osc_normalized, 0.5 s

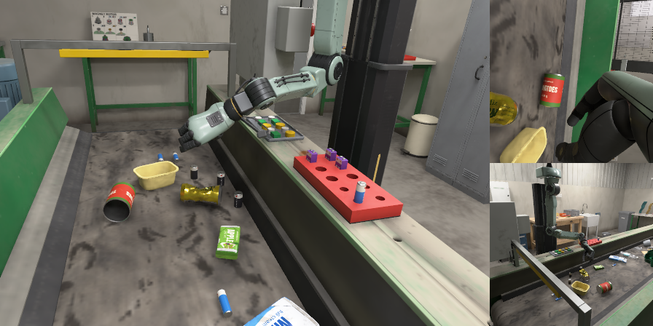R 517 72 194, 33 -69 -64, 87 49 -8, 17, tips 19 31 149, 20 82 150, 8 52 90, -14 48 79. Base. Camera 681 1051 590, -30 -86 -41, -95 30 5

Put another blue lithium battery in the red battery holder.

[0.152, -0.529, -0.222, 0.047, 0.013, -0.267, 0.71, 0.000, 0.000, 0.000, 0.000, 0.000, 0.000, 0.000, 0.000, 0.000, 0.000, 0.000, 0.000, 0.000, 0.000, 0.000]
